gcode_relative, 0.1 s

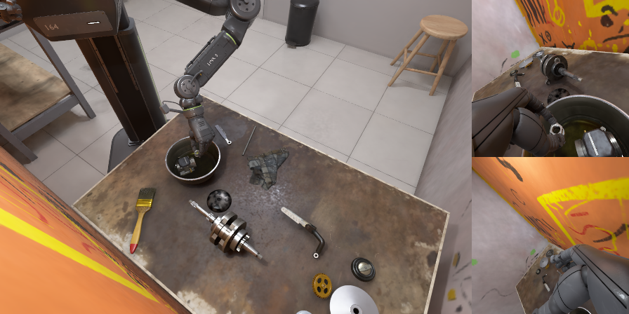R 471 98 619, -5 95 -31, 92 -8 -39, 81, tips 13 -10 103, 18 89 104, 3 89 105, -11 90 102, -24 88 86. L 433 293 101, 13 -21 -97, -86 -51 0, 8, tips 14 -23 104, 14 -50 106, 5 -38 53, -8 -36 47, -18 -35 42. Camera 945 339 753, -58 9 -81, 17 98 -2

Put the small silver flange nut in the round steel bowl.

T2 G91 G1 X0.0 Y0.0 Z0.0 A0.0 B0.0 C0.0 S0.0
